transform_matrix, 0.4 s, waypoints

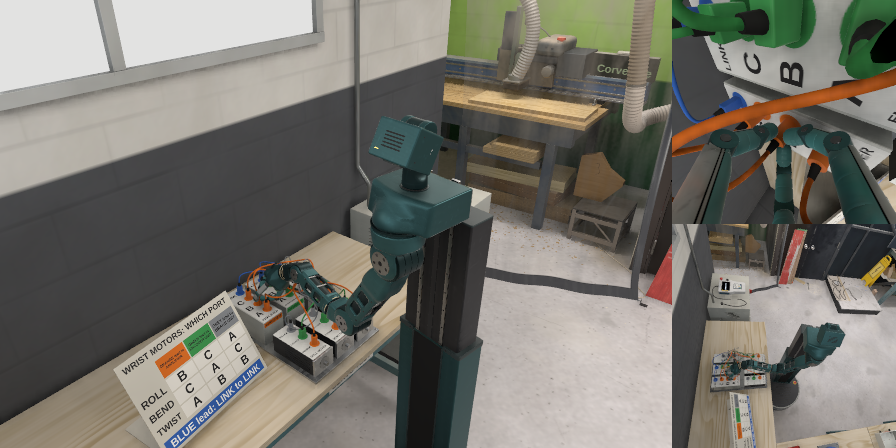R 152 -598 139, 43 -45 -78, 33 89 -33, 12, tips 0 -17 152, 7 4 147, -15 9 152. Base. Camera 852 757 1252, -54 -69 -48, -78 62 -2
matrix: -0.838 0.332 0.433 0.152 0.118 0.885 -0.450 -0.598 -0.532 -0.326 -0.781 0.139; gripper: 0.012; thumb: 0.000 -0.017 0.152; index: 0.007 0.004 0.147; middle: -0.015 0.009 0.152
base: 0.000 0.000 0.000

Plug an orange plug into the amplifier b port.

matrix: -0.840 0.329 0.431 0.153 0.123 0.890 -0.440 -0.598 -0.528 -0.317 -0.788 0.130; gripper: 0.000; thumb: -0.001 0.000 0.143; index: 0.002 0.002 0.145; middle: 0.004 -0.007 0.138
